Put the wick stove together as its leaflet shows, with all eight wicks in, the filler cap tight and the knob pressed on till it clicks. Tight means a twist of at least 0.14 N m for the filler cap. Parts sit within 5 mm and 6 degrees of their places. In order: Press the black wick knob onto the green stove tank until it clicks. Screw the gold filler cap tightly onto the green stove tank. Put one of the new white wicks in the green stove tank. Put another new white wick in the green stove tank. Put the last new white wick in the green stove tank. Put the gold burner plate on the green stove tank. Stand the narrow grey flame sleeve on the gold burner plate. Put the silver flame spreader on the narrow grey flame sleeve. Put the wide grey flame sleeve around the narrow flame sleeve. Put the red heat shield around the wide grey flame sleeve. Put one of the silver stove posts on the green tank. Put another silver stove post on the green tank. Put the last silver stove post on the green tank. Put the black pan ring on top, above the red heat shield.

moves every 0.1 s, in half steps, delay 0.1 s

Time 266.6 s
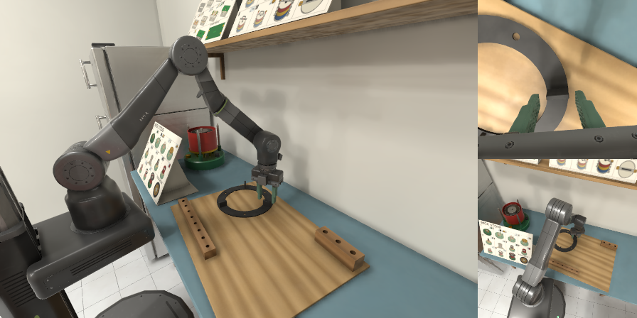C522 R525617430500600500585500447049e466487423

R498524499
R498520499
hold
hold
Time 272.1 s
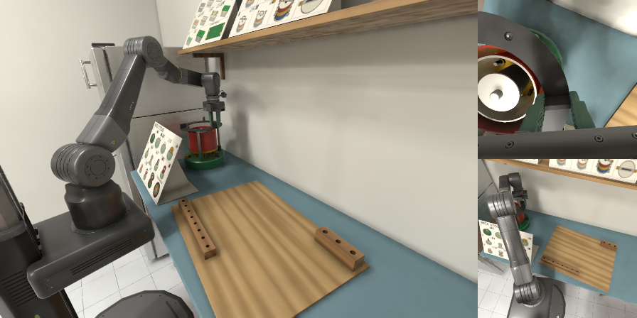C522 R467568536500600500586500449033e418479462

R499512497
R499506497
hold
hold
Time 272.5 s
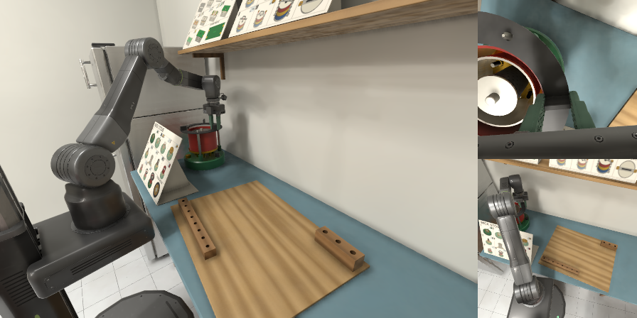C522 R467570536500600500586500449033e419480463

hold
R499498497500498500514
R499498497500498500512
R499500497500500500500
hold
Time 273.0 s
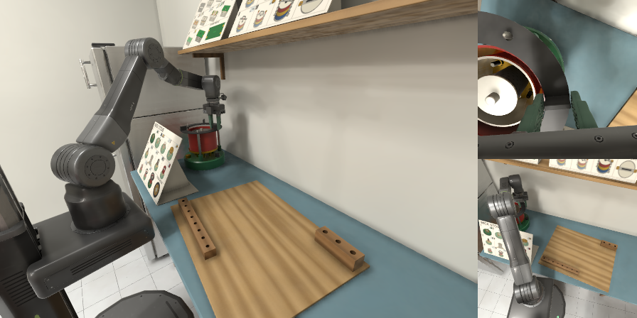C522 R467570536500600500586500449046e419480463

hold
hold
R499488496
R499470496
R501458492
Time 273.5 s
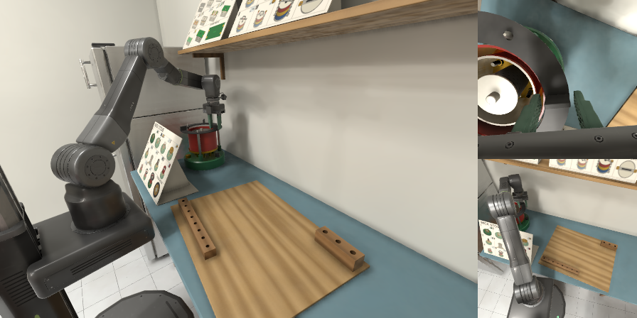C522 R467567536500600500586500449045e418479462

R503460484
R509466461
R515476429
R519482405
